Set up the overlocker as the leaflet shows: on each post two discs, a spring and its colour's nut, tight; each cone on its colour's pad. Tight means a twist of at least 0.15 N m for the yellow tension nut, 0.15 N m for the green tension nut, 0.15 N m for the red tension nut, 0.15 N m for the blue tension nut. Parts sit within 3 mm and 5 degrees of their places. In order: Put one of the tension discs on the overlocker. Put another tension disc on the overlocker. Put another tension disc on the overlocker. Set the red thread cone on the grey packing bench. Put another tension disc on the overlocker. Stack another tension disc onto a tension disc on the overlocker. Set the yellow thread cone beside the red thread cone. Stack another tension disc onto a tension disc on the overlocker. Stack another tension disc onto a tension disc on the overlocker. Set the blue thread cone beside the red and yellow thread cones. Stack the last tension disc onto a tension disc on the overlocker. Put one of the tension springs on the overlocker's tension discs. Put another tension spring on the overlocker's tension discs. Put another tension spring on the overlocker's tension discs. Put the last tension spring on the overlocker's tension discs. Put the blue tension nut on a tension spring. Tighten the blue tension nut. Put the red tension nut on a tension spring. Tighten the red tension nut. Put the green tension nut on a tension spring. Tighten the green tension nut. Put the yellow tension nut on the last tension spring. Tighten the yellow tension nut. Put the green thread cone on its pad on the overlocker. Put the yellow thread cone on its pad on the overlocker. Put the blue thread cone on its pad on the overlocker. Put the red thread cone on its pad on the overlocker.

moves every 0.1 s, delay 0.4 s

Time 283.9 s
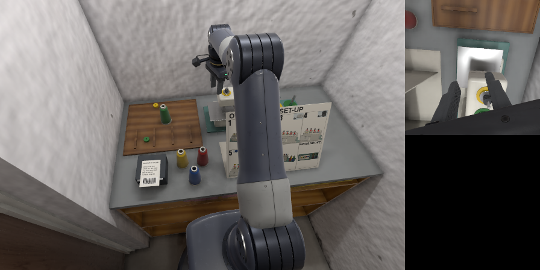C554 R510646413500600500449500586040e524558335 E493554

R459513485500482500500
R459514486500482501500
R459516485500482501500
R461517485500482500500
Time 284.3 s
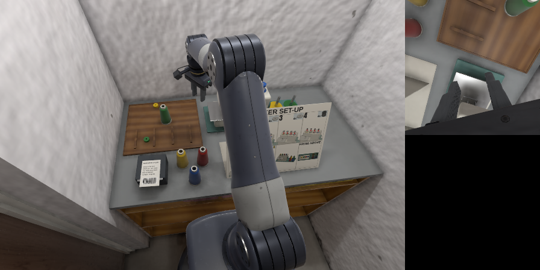C554 R491652407500600500427500568040e515558333 E493554

R460517485500482500500
R461517486500483501500
R461517486500482501500
R462519486500482500500
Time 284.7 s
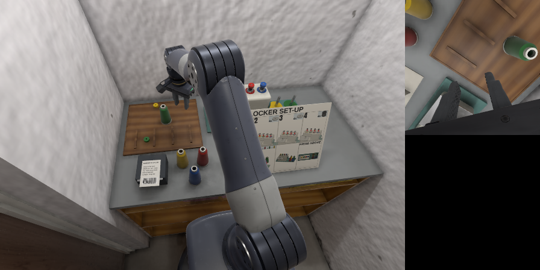C554 R473659400500600500411500545040e505561332 E493554

R462520487500482500500
R463522487500482501500
R465524488500482501500
R467527488500483500500
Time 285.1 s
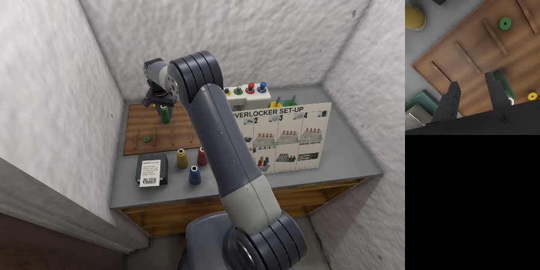C554 R455667394500600500402500519040e495567331 E493554

R471531489500486500500
R476533490501489501500
R485527494501494501500
R494519497
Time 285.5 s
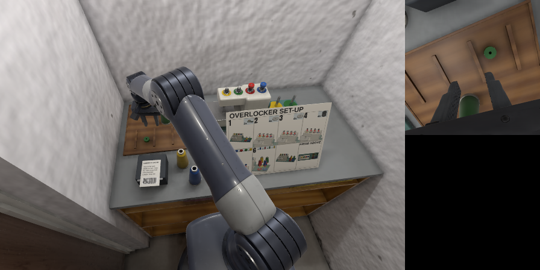C554 R439678389500600499400500492040e485576331 E493554

R499509499
R500502500
hold
hold
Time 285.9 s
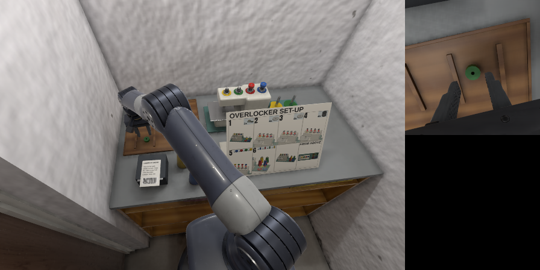C554 R430691386501600500402501478040e478588331 E493554

hold
hold
R502499499
hold
R502498500
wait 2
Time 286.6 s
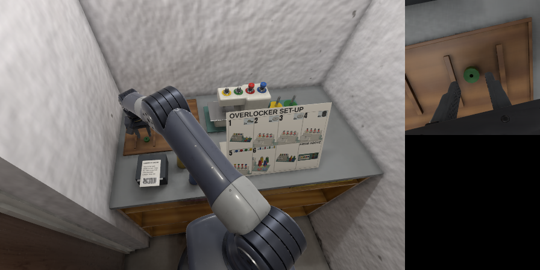C554 R430693386500600500402500479040e477590331 E493554

R501505499
R501510499
R501515499
R501515499
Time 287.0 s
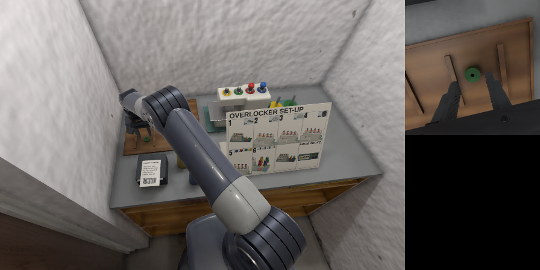C554 R430693386500600500402500479040e477589331 E493554

R501513499
R501508500
R501503500
hold
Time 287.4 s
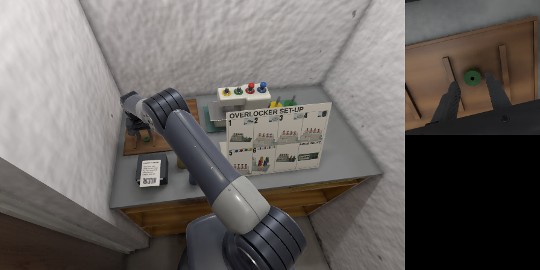C554 R430698386500600500402500479040e476594332 E493554

hold
R501499499500500500460
hold
hold
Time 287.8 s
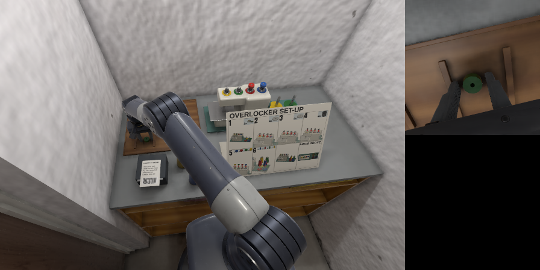C554 R430701386500600500402500479040e476595332 E493554

hold
hold
hold
hold
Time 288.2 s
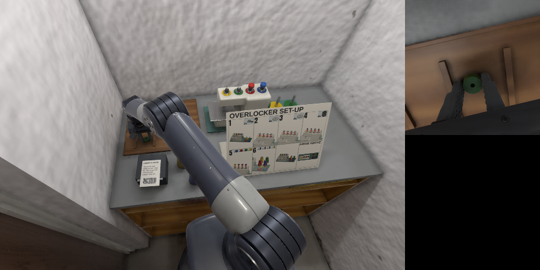C554 R430701386500600500402500479027e476595332 E493554

hold
R501491499
R502481500
R507470502500497500500
R514463503500493500500
R520463505500488500500
R523469507499485500500
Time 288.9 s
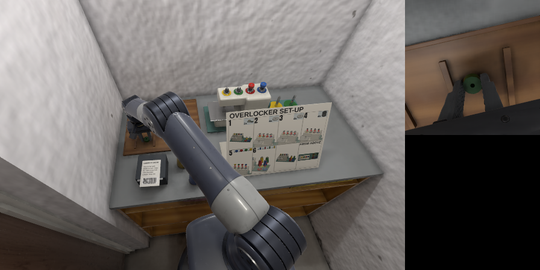C554 R430700386500600500402500479026e476594332 E493554

R525475508499483500500
R526478508500482500500
R526480508500482500500
R527480509500482500500
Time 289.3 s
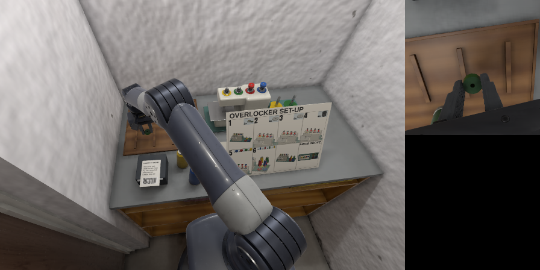C554 R435686388500600500405500469026e481583331 E493554

R529481509500482500500
R530482510500482500500
R529483510500482499500
R529483510500482499500
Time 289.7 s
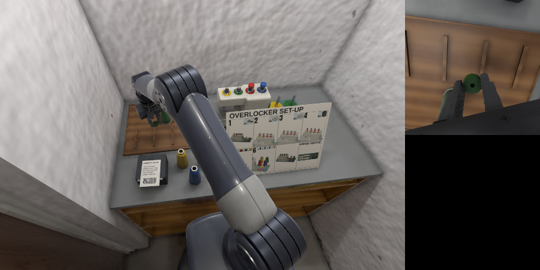C554 R446676392500600500417500444026e488574332 E493554

R530484509500483500500
R530484508500483500500
R530484508500482500500
R530483509500482500500
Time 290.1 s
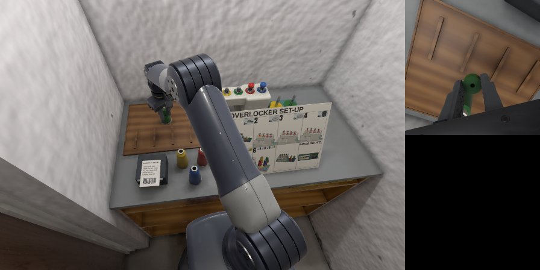C554 R458668397500600500436500424026e495568332 E493554

R530484509500482500500
R530485510501482500500
R530487511501482500500
R530488510500482500500
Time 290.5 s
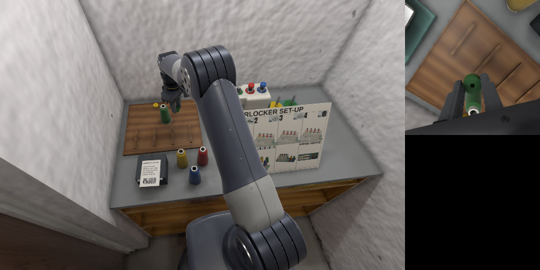C554 R471662401500600499458500409026e502564333 E493554

R531487510500482500500
R531486510500483500500
R530486510500483500500
R530487510500482499500
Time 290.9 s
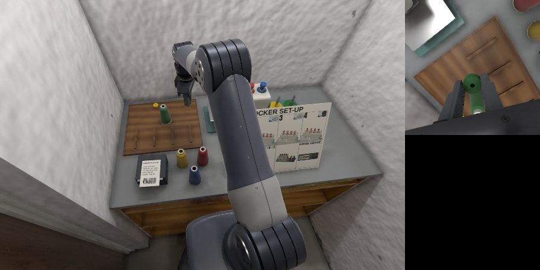C554 R484656406500600500485500401026e509561333 E493554

R531488510500482499500
R531490510500482500500
R532491510500482500500
R532491510500482500500
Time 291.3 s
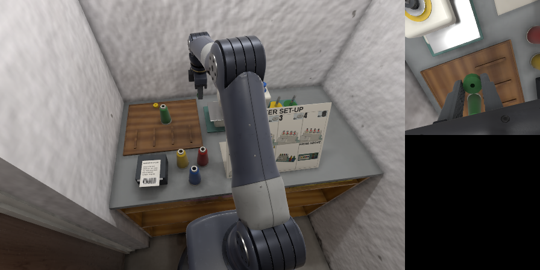C554 R497650411500600500512500401026e516560335 E493554

R532490509500483500500
R532491509501483500500
R532492509501482500500
R532494511500482500500
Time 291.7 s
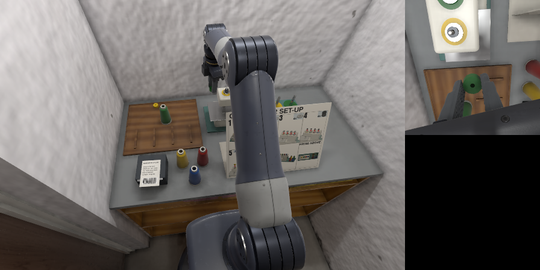C554 R511646416500600500539499408026e523560336 E493554

R535498513500485500500
R535503513500489500500
R525509508500493500500
R512512503
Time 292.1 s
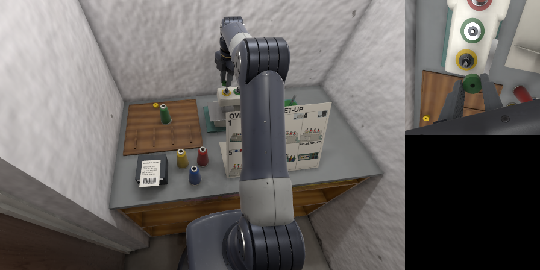C554 R524642420500600500562500422026e529562338 E493554

R504508501
hold
hold
hold
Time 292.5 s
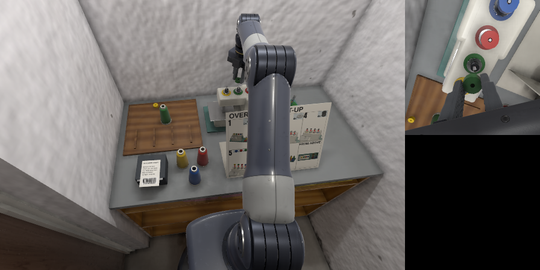C554 R538644426500600499576500435026e536569343 E493554

hold
hold
R499499498
hold
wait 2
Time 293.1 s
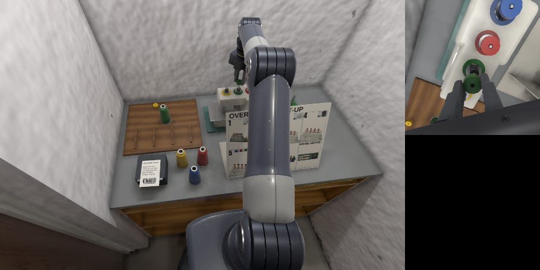C554 R539646426500600500576500434026e536570343 E493554

R500501499
R501502499
R501503499
R501503498
R501502498
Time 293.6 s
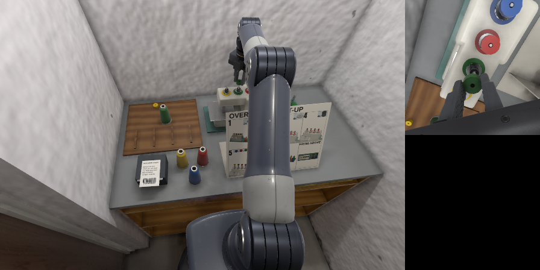C554 R539646426500600500576500434026e536570343 E493554

R501501498
hold
R501500499
hold
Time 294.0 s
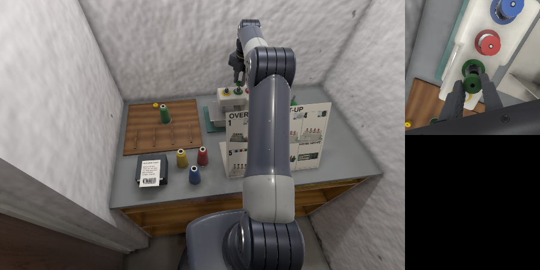C554 R539648426500600500576500434026e536570343 E493554

hold
R499500499
hold
R499500498
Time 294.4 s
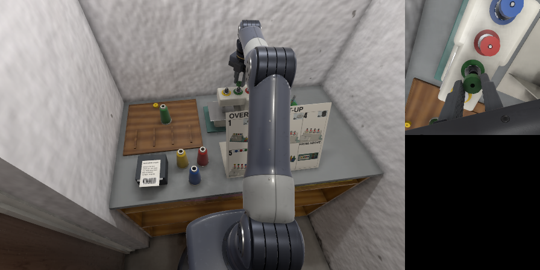C554 R539648426500600500575500434026e536570343 E493554

hold
R500500498
hold
R500501498
R500503499
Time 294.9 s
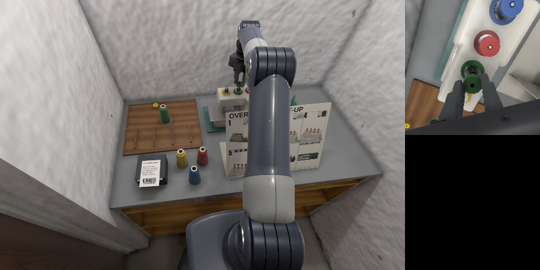C554 R539648426500600500576500434026e536570343 E493554

R500505499
R500505499
R500504499
R499504499
R499503498
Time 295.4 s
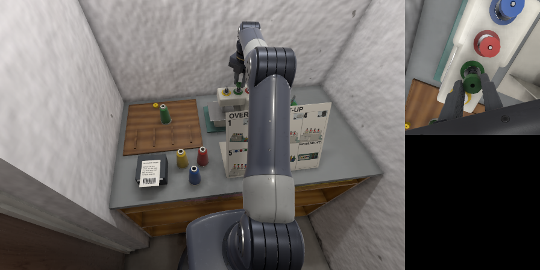C554 R539649426500600500575500434026e536570343 E493554

hold
hold
R499504498500522500500
R499504498500545500500
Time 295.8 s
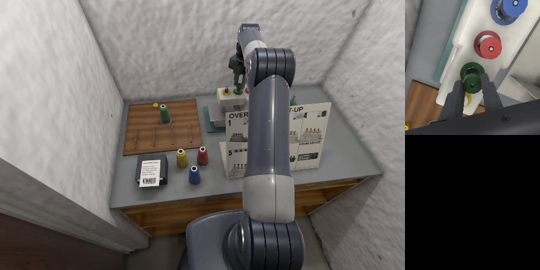C554 R539651426500600500575500434026e536571344 E493554

R499504498500553500500
R499504498500554500500
R499504498500554500500
R499504498500554501500
R499503499500554501500
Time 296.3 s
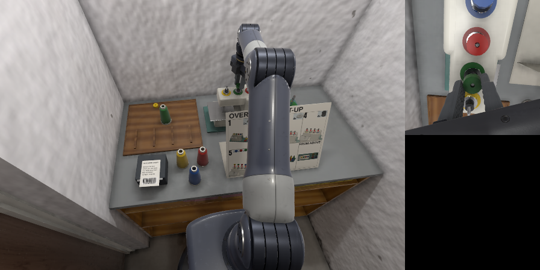C554 R539651426501600500541500409026e536571344 E493554

R499503499500554500500
R499503499500554500500
R499503499500555500500
R499503499500554500500
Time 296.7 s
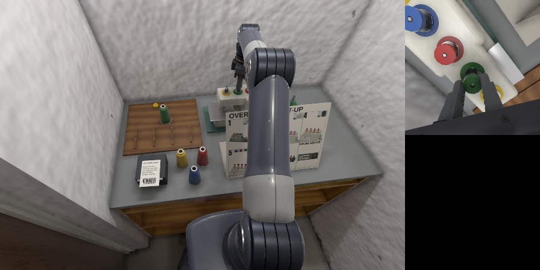C554 R539651426500600500462500407026e536571344 E493554

R499503499500554500500
R499503499500554500500
R499503499500554500500
R500503499500554500500
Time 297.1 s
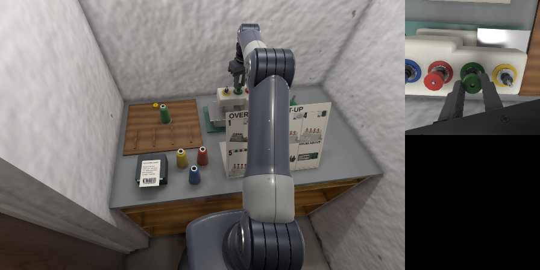C554 R539651426500600500406500465026e536571344 E493554

R500503499500554500500
R500503499500555500500
R500503499500554500500
R500503499500554500500
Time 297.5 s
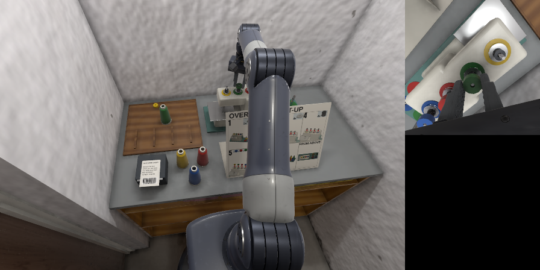C554 R539651426500600500410500543026e536571344 E493554

R500503499500554500500
R500503499500555500500
R500503499500554500500
R500503498500554500500
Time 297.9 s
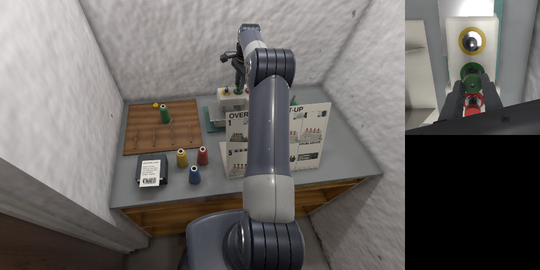C554 R539651426500600500470500595026e536571344 E493554

R500503498500554500500
R500503498500555500500
R501503498500551500500
R501503498500532500500
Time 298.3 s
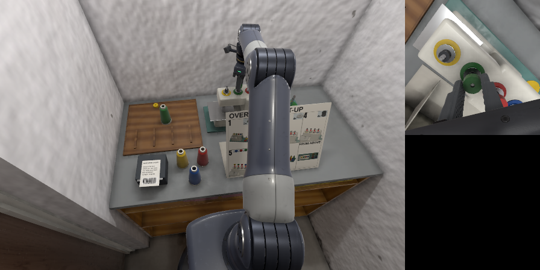C554 R539651426500600500549500587026e536571344 E493554

hold
hold
R500503498499501500500
hold
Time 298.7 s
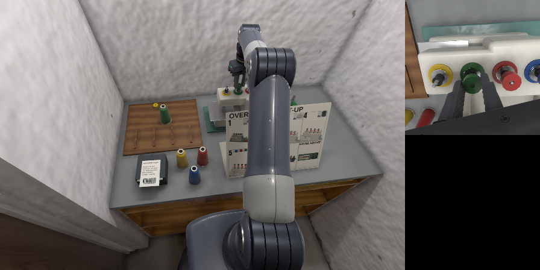C554 R539651426500600501595500531026e536570344 E493554

R500503498500500500500
hold
hold
R500499499500500500500
